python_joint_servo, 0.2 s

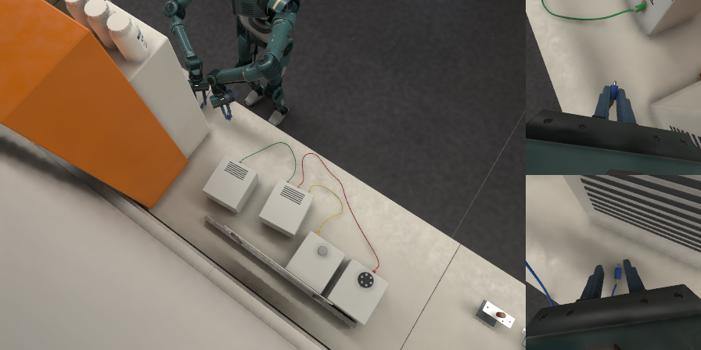R joints 66 9 -85 77 -128 53 25, 542 97 50, 39 42 -82, 74 -67 0, 35. L joints 100 33 -126 99 -113 83 136, 508 273 91, 24 52 -82, 90 -43 0, 13. Torso joints 503. Base. Camera 902 1011 1711, -17 -23 -96, -70 71 -5
right.servo_j([1.144, 0.164, -1.483, 1.350, -2.237, 0.928, 0.445])
right.gripper.move(0.035)
left.servo_j([1.744, 0.574, -2.192, 1.722, -1.974, 1.444, 2.373])
left.gripper.move(0.013)
torso.move(0.503)
base.move(0.000, 0.000, 0.000)

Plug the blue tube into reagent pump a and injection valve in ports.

right.servo_j([1.119, 0.152, -1.475, 1.401, -2.406, 1.029, 0.728])
left.gripper.move(0.000)
